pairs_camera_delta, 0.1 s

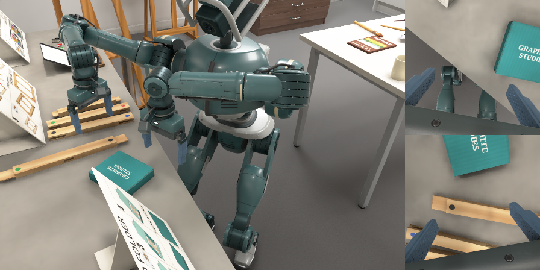R -328 -45 1095, -1 80 60, -58 49 -65, 110. L -103 42 976, 0 80 60, -81 -35 46, 110. Base. Camera 761, 0 -80 -60

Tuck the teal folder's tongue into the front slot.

done
